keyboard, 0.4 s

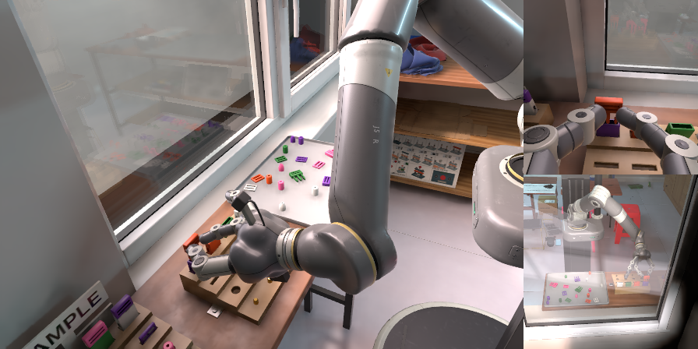R -138 436 437, -83 35 45, 48 1 88, 10, tips 0 -17 176, 30 110 167, 0 16 178, -30 114 166. Camera 552, -5 56 83, 100 8 0

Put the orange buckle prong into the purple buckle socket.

> w2 x10
